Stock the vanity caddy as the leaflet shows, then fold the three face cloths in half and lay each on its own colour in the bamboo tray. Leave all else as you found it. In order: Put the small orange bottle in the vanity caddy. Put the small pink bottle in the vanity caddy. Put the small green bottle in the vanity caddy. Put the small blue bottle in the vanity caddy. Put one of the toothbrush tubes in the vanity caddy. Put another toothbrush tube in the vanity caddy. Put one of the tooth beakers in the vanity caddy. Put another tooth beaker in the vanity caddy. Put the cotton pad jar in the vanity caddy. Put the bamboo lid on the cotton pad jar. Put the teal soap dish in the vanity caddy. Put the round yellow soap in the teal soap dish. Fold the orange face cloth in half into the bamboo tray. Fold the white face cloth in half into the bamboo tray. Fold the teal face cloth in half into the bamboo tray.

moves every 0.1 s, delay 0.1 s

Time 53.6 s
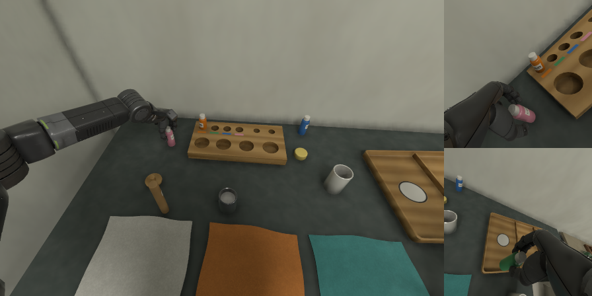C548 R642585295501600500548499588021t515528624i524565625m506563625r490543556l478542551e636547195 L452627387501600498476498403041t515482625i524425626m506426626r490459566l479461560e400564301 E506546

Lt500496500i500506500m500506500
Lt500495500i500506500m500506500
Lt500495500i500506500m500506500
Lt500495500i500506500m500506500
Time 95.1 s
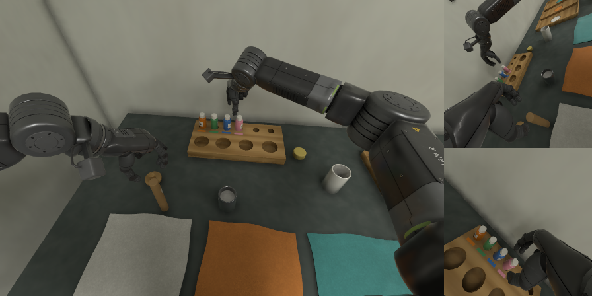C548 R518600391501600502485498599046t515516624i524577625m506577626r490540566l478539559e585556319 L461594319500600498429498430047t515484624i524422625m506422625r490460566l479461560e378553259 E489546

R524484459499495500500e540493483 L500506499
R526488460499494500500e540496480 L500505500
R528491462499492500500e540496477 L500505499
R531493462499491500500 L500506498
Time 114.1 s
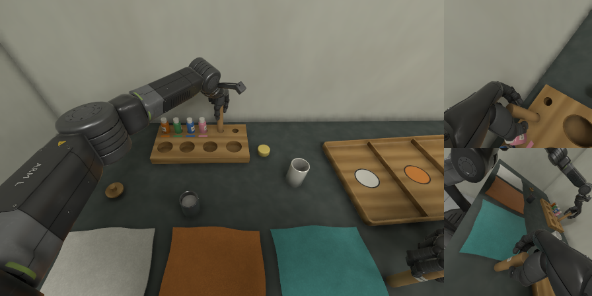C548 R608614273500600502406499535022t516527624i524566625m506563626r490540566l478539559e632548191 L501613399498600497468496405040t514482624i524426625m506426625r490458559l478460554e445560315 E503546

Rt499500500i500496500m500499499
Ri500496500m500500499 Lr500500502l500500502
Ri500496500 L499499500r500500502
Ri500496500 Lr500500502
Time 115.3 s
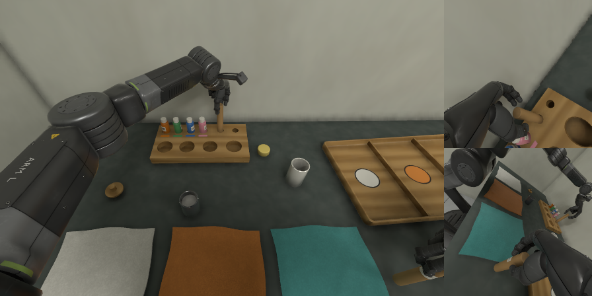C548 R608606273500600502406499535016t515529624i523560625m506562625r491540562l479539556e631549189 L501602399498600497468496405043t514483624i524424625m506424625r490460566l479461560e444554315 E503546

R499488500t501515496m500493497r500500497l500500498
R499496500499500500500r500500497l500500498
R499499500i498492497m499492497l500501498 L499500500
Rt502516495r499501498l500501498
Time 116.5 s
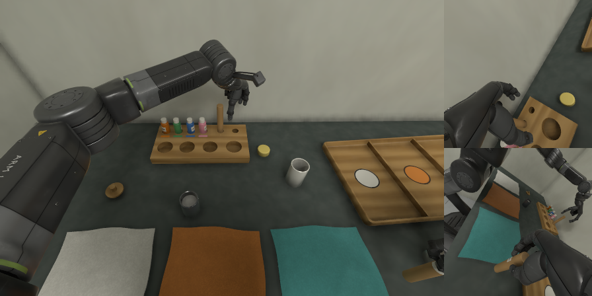C548 R608600273500600501406500535015t515530624i524559625m506561625r490542556l478541551e632549190 L518597382499600498450498414079t515500624i524406625m506406625r490460566l479461560e442553315 E503546

R499492499 L534501469500509499500
R499491500 L533502469500509499500
R499491500 L533503470500508499500
R499491500 L533505471500507500500
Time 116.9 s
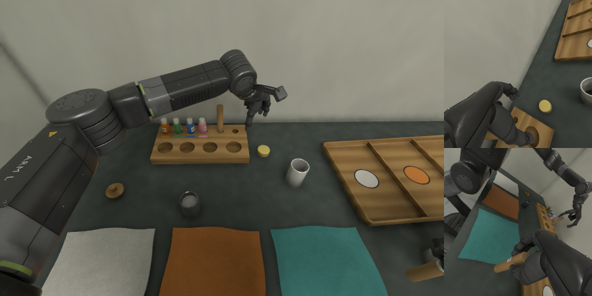C548 R608597273500600501406499535015t515530624i524559625m506561625r490542556l478541551e631549190 L533598370500600498439499420079t515500624i524406625m506406625r490460566l479461560e446555316 E503546

R499491500 L533508471499507500500
R499492500 L533510472499508500500e522503499
R499492500 L533511473500508500500
R499492500 L532512474500507500500
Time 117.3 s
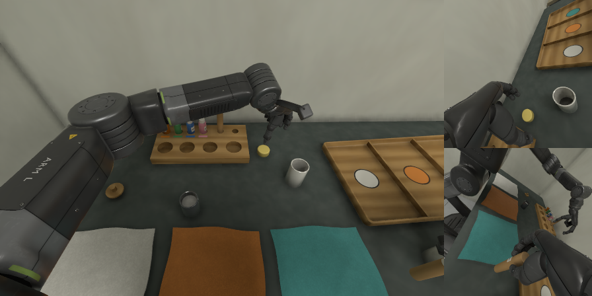C548 R608593273500600501406500535015t515530624i524559625m506561625r490542556l478541551e631549190 L547602358499600498431498428079t515500624i524406625m506406625r490460566l479461560e455556315 E503546

R499491500 L532515474500507500500
R498491500 L532516474500507499500
R498492500 L529515477500506499500
R498495500 L521511483500505500500
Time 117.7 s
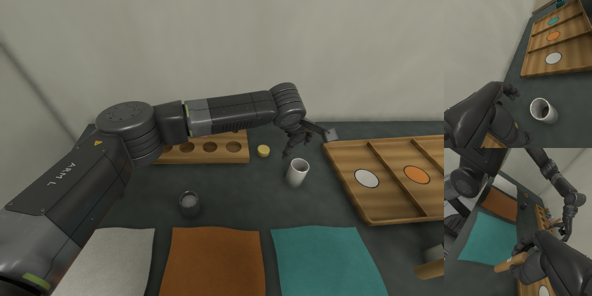C548 R608590273500600501406500535015t515530624i524559625m506561625r490542556l478541551e631549190 L560609348499600498425498434079t515500624i524406625m506406625r490460566l479461560e464560313 E503546

R499496500 L512506490
L504503496
L500500500500500499500
L498499501
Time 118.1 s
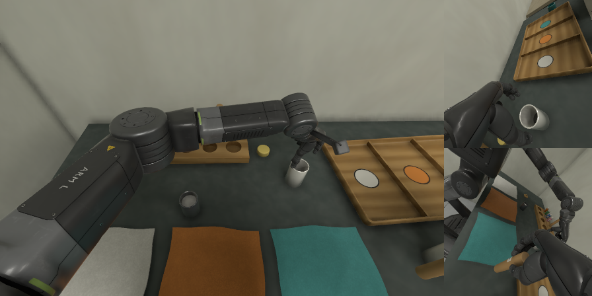C548 R608590273500600501406500535015t515530624i524559625m506561625r490542556l478541551e631549190 L564611346499600498423498436079t515500624i524406625m506406625r490460566l479461560e467562312 E503546

hold
Rt501518494i498490496r500501499 L499502500
L499507499
L499513499e502503499
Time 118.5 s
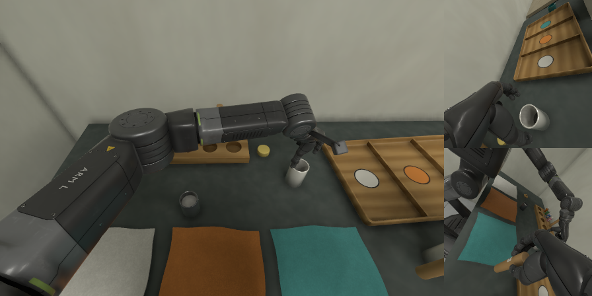C548 R608590273500600501406499535015t515530624i524559625m506561625r490543556l478541551e631549190 L564612346499600498423498436079t515500624i524406625m506406625r490460566l479461560e467562312 E503546

L499518500
L499521500
L499523500
L499521500
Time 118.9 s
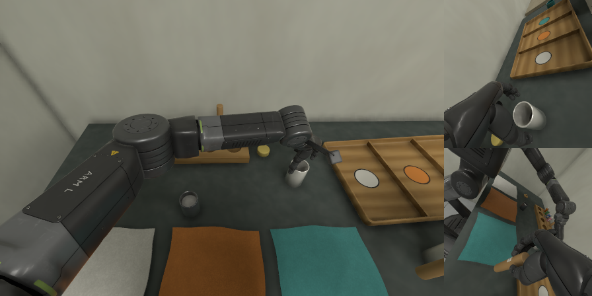C548 R608590273500600501406499535015t515530624i524559625m506561625r490543556l478541551e631549190 L564620345499600498423498436079t515500624i524406625m506406625r490460566l479461560e468566311 E503546

L499515500
L499508499
L499503500
hold
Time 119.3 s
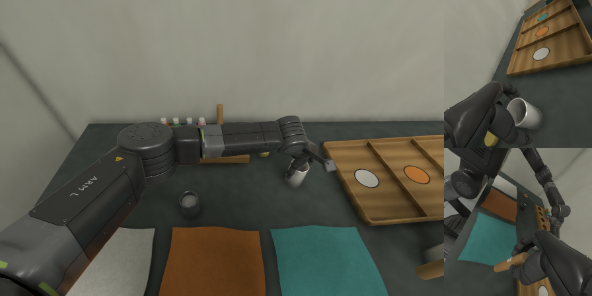C548 R608590273500600501406499535015t515530624i524559625m506561625r490543556l478541551e631549190 L564625345499600498423498436079t515500624i524406625m506406625r490460566l479461560e468569311 E503546

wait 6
Lt500495500i500505500m500505500
hold
Lt500495500i500505500m500505500
Lt500495500i500505500m500505500
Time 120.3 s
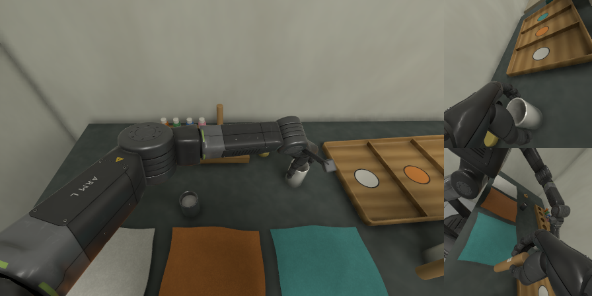C548 R608590273500600501406499535015t515530624i524559625m506561625r490543556l478541551e631549190 L564625345499600498423498436070t515496624i524411625m506411625r490460566l479461560e468569311 E503546

Lt500495500i500505500m500505500
Lt500495500i500505500m500505500
Lt500496500i500505500m500505500
Lt500496500i500505500m500505500
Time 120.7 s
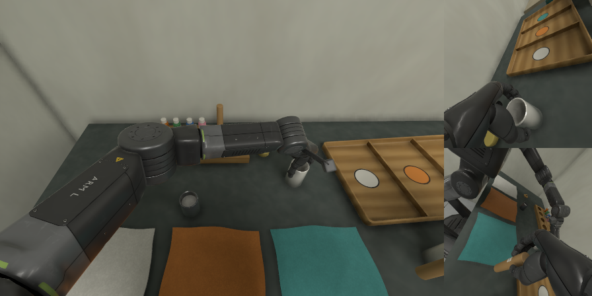C548 R608590273500600501406499535015t515530624i524559625m506561625r490543556l478541551e631549190 L564625345499600498423498436058t515491624i524417625m506417625r490460566l479461560e468569311 E503546

Lt500496500i500505500m500505500
Lt500496500i500505500m500505500
Lt500496500i500505500m500505500
Lt500497500i499502500m500501500
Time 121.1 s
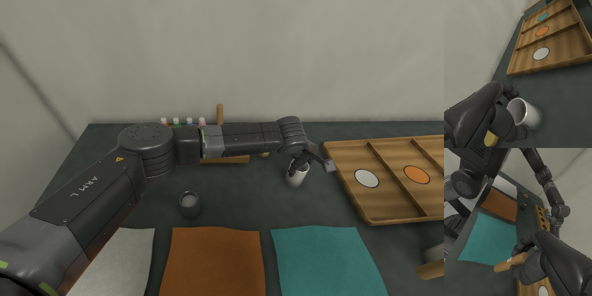C548 R608590273500600501406499535015t515530624i524559625m506561625r490543556l478541551e631549190 L564625345499600498423498436051t515488624i524422625m506422625r490460566l479461560e468569311 E503546

L499499500t501488499i499505500m500504499r500500498l500500498
Lt501479497i499509499m500508498r500500497
Lt501477496i499511498m500510497l500500497
Lt501476496i499513498m500512497r500500497
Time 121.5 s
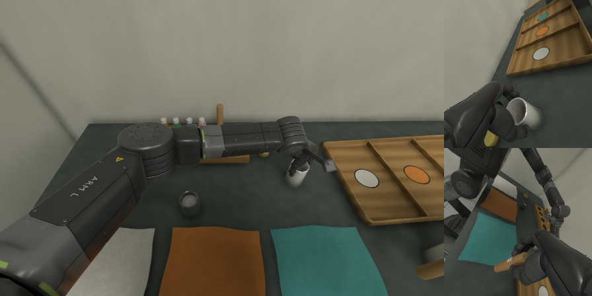C548 R608590273500600501406499535015t515530624i524559625m506561625r490543556l478541551e631549190 L564625345499600498423498436048t515485624i524422626m506422625r490460563l479461558e468569311 E503546

Li499514498m500513497r500500497l501500498
Lt502476495l501499498
Lm500512497r500500497l501499498
R499498506500501500500 L499494500
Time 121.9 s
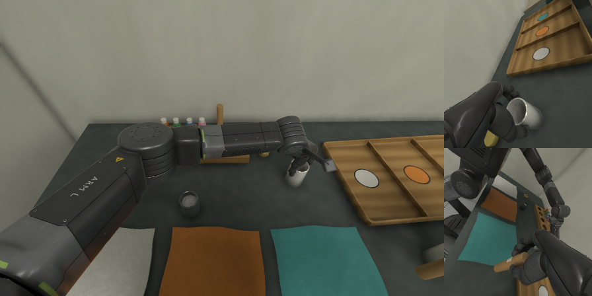C548 R608590273500600501406499535015t515530624i524559625m506561625r490543556l478541551e631549190 L564625345499600498423498436047t515486624i524423626m506423625r490460560l479460555e468569311 E503546

R499497516500504500500 L498486500i498513498r500499497l500500498
R498497528500507500500 L498475500
R496497538500510500500 L499466500r500499498l500500498
R492498544500511500500 L494465501500498500500e496480505
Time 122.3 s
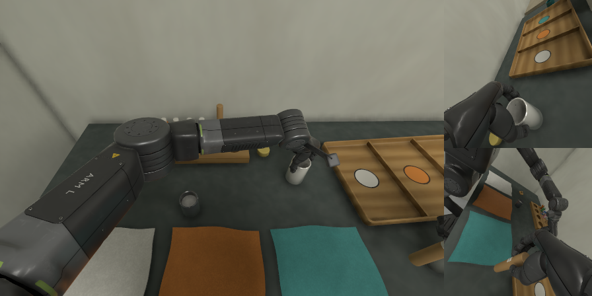C548 R608589283500600501410499543015t515530624i524559625m506561625r490543556l478541551e635548198 L564616345500600498423498436047t515485624i524423626m506423625r490459558l479460553e467565312 E503546

R489498545500511499500 L484472502500493500500e489482506
R485498545500511499500 L473481504500490500500r499499499l500499499e480487506
R482498544501511500500 L466486506500490500500e474492506
R479498543501510500500 L463489507500492500500e471494505
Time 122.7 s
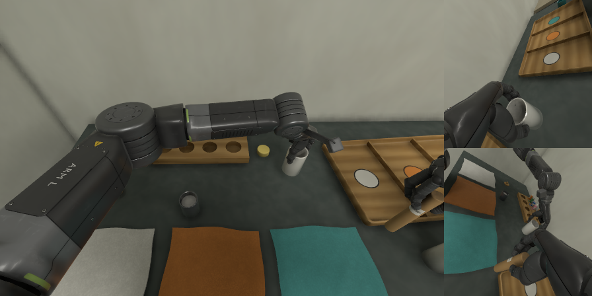C548 R602589302500600501418500557015t515530624i524559625m506561625r490543556l478541551e640548214 L554608347500600498431499428047t515485624i524423626m506423625r490458557l478459552e458559314 E503546

R477499541501510500500 L462492507499493500500r500498499l500499499e470496504
R476499541501510500500 L462493506499493500500
R476500540501510499500 L461494506500493500500
R475499539501510499500 L461494506500494501500
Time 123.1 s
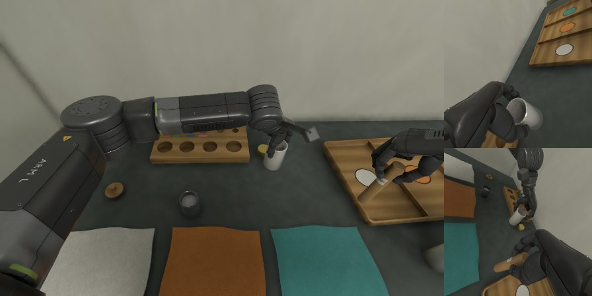C548 R594588318500600501426500568015t515530624i524559625m506561625r490543556l478541551e641548232 L539605349500600498439499421047t515485624i524423626m506423625r490457556l478458551e445557315 E503546

R475499539501510500500 L460495507500494501500
R474498538501510500500 L460497508500493500500e469497497
R473498537501510500500e491498542 L460499508500493500500e470497495
R472498536501509500500 L460499508500493500500e471498494
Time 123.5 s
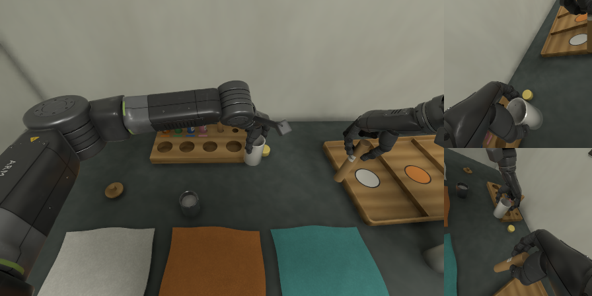C548 R583589334500600501437500577015t515530624i524559625m506561625r490543556l478541551e639549249 L523604352500600498446498416047t515485624i524423626m506423625r490457556l478458551e432557313 E503546

R472499536501509500500 L461498507500493500500e471498493
R472501536500509499500 L461498507500493500500
R472499537500508499500 L461497508500493500500
R471498537501507500500 L461498508500493500500
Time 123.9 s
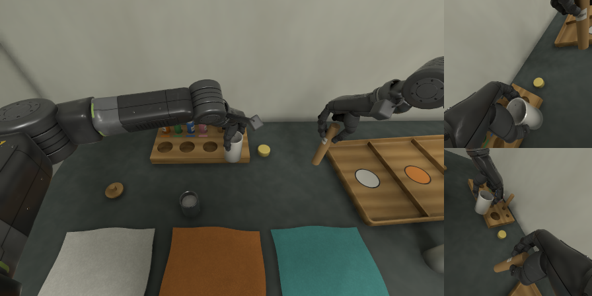C548 R572589350501600500447500585015t515530624i524559625m506561625r490543556l478541551e632549267 L507604356501600498455499411047t515485624i524423626m506423625r490457556l478458551e419557310 E503546

R470498536501507500500e477496537 L461500507499493500500
R469499535501507500500 L461500507499493501500
R469500535501507499500 L461500507500493501500
R469502534501507499500 L462500507500493500500
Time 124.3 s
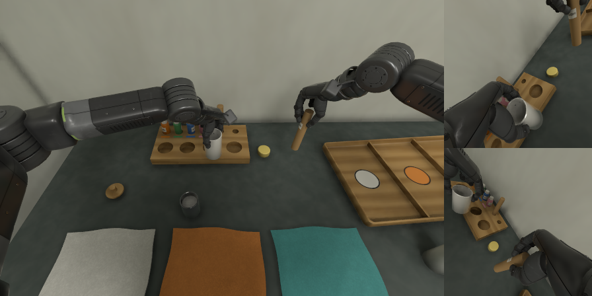C548 R560590365501600500455500590015t515530624i524559625m506561625r490543556l478541551e621548283 L491605359500600498464498407047t515485624i524423626m506423625r490457556l478458551e409557305 E503546

R469501533501507500500 L463499508500493500500
R468500532501507500500t501517495m500490495 L463498508500493500500e479496488
R468501532500507500500e462497530 L462498508500493500500e479496487
R467501531500507500500e459496528 L462498510500493500500e481497487
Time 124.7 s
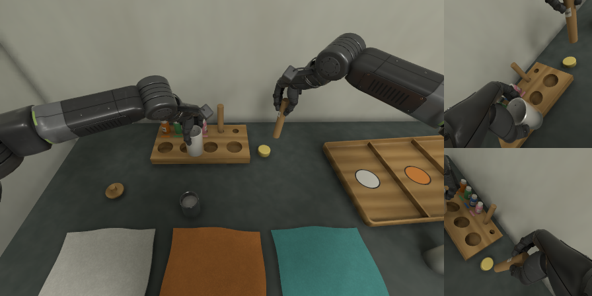C548 R547590378501600500465500594015t515529624i524558625m506561625r490543556l478541551e607547296 L476604362501600498474498403047t515485624i524423626m506423625r490457556l478458551e400556299 E503546

R466500531501507500500e457496525 L464499511500494500500e485499488
R464502529501506500500 L465501513500494500500e488500490
R463505527501506500500 L466503516500493501500e491501492
R463509525501505499500 L468503519501493501500e494501495
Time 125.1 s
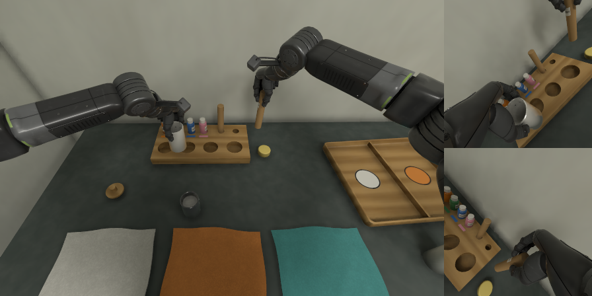C548 R533592391501600500473500596015t515529624i524558625m506561624r490543556l478541551e588547305 L461606368501600497483498401047t515485624i524423626m506423625r490457556l478458551e395556294 E503546

R464513524501504499500 L469504521501494500500e496501497
R469514520501503500500 L473505519500495500500
R477511514501503500500 L479503514500496500500t503476495
R487507507 L488501507501497500500
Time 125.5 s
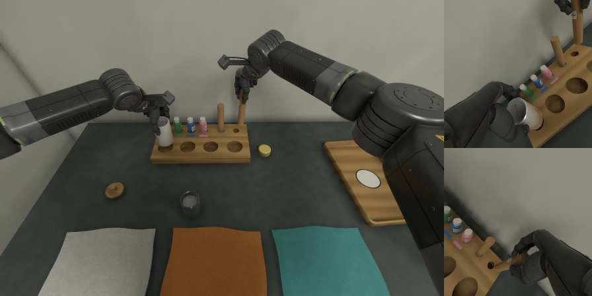C548 R520597399502600500478500598015t515529624i524558625m506561624r490543556l478541551e569549309 L450608376501600497491497400047t515485624i524423626m506423625r490457556l478458551e394556293 E503546

hold
R501499499
L502498499
hold
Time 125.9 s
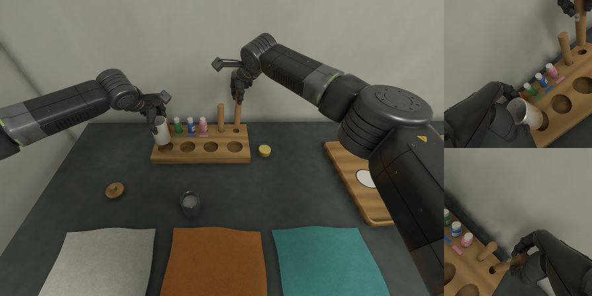C548 R519598400502600501479500598015t515529624i524558625m506561624r490543556l478541551e567550310 L449608376501600498492499400047t516485624i524422626m506423625r490457556l478458551e393556293 E503546

R500499499
hold
L502498498
hold
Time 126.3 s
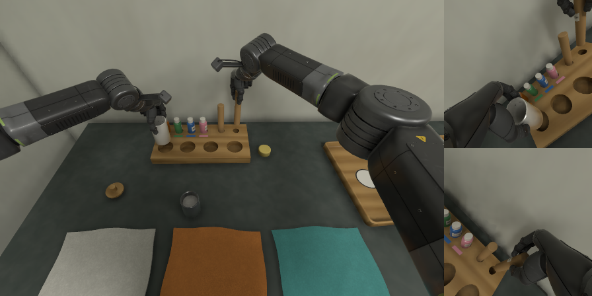C548 R518598400502600501479500598015t515529624i524558625m506561624r490543556l478541551e567550310 L449608376501600498492498400047t516485624i524422626m506423625r490457556l478458551e394556293 E503546

L502498498
hold
hold
R500506498 Lt501476495
R499513498499500500500
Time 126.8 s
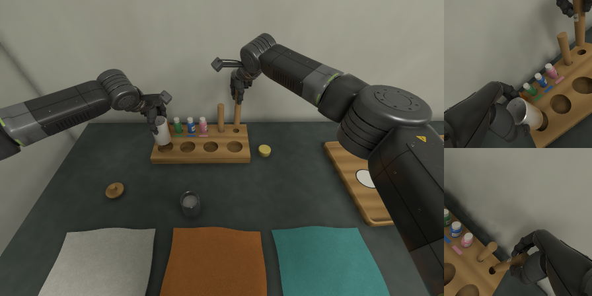C548 R518598400502600501479500598015t515529624i524558625m506561624r490543556l478541551e567550310 L449608376501600498492499400047t516485624i524422626m506423625r490457556l478458551e394556293 E503546

R499518498
R499516498499500500500
R500509498
R501502499
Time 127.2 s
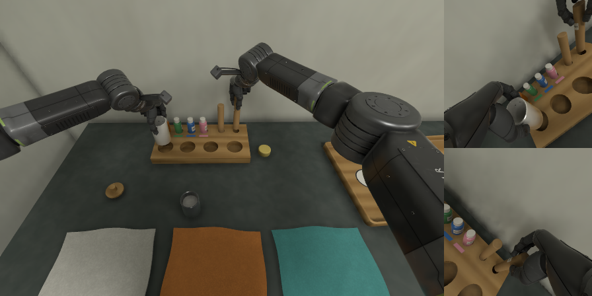C548 R518605400502600499479501598015t515529624i524558625m506561624r490543556l478541551e565554310 L449608376501600498492498400047t516485624i524423626m506423625r490457556l478458551e394556293 E503546

Rt502519494m500491496
hold
hold
hold
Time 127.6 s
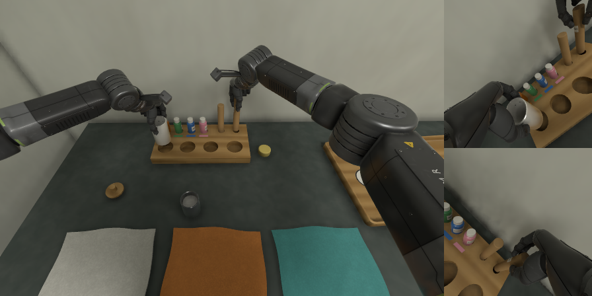C548 R518605400502600499479501598015t515529624i524558625m507561624r490543556l478541551e565554310 L449608376501600498492499400047t516485624i524423626m506423625r490457556l478458551e394556293 E503546

R502499497
hold
Lt500476495
hold
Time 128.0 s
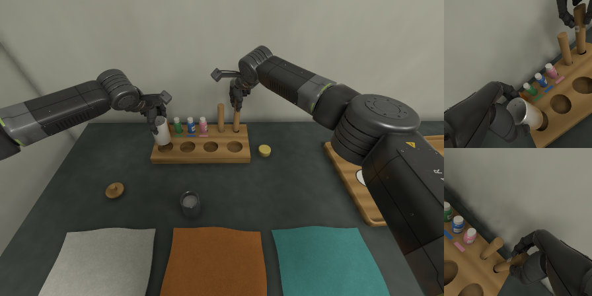C548 R518605400502600499479501598015t515529624i524558625m507561624r490543556l478541551e566554310 L449608376501600498492499400047t516485624i524423626m506423625r490457556l478458551e393556293 E503546

hold
R502499497
R502500496
hold
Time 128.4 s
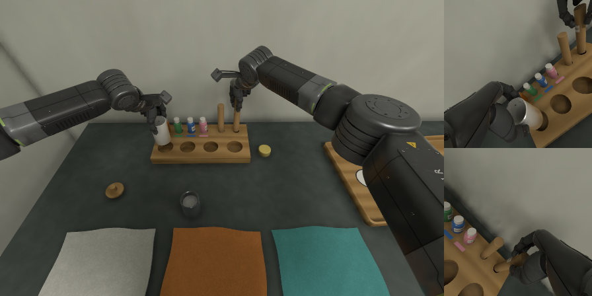C548 R518606399502600499479501598015t515529624i524558625m507561624r490543556l478541551e567554310 L449608376501600498492498400047t515485624i524423626m506423625r490457556l478458551e394556293 E503546

hold
hold
hold
R500499499
hold
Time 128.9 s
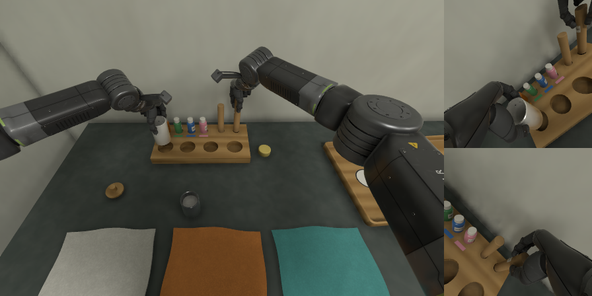C548 R518606399502600499479501598015t515529624i524558625m507561624r490543556l478541551e567554310 L449608376501600498492498400047t515485624i524423626m506423625r490457556l478458551e394556293 E503546

hold
R501498499
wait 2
R501499498
R501500498
R502501498 Lt502476496
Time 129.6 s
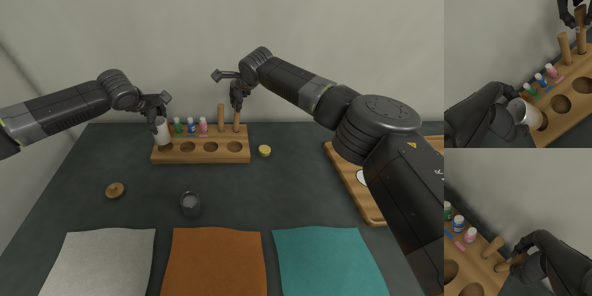C548 R518606399502600499479501598015t515529624i524558625m507561624r490543556l478541551e566554310 L449608376501600498492498400047t515485624i524423626m506423625r490457556l478458551e394556293 E503546

R502502499
R501502499
R500502498
hold
